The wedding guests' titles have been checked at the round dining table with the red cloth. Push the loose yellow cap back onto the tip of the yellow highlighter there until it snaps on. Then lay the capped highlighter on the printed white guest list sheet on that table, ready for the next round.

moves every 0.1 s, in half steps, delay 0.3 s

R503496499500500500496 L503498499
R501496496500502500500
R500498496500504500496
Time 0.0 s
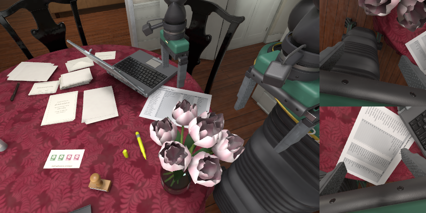C548 R508601379500600500460500592110e560475370 L551580308500600500460500592110e611470278

R497500490500508500500
R493500484500512500495
R489502479498518499500
R486502475498522499496
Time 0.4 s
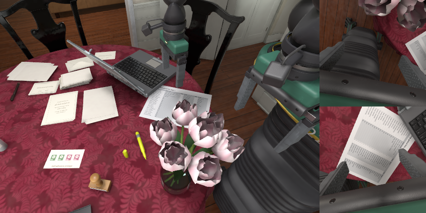C548 R508601378500600500462500592102e560475370 L551580308500600500460500592110e611470278

R483504472498526499500
R483504467498528499496
R482504465498530499500
R480506464498532499496
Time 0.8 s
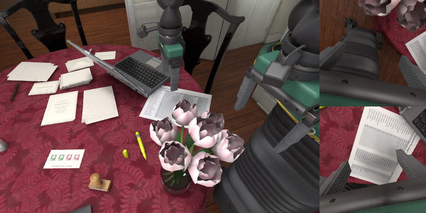C548 R505602374501600499475501597093e557476368 L551580308500600500460500592110e611470278

R478510463496534499500
R479512462496534499495
R480512462498534499500
R480512464498534499496
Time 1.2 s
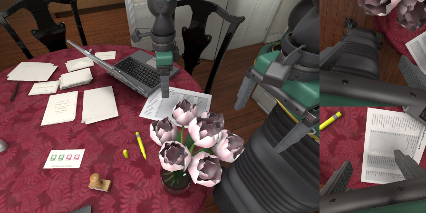C548 R500605366502600497499503600085e553478365 L551580308500600500460500592110e611470278

R480512464496534499500
R480512464497534497496
R478516463499534497500
R479520466498532499496
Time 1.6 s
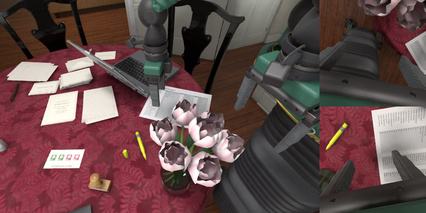C548 R495608359503600495525504597076e548482361 L551580308500600500460500592110e611470278

R482522465498532499500
R482522465499534497495
R480524464499534497500
R480526464499534497496
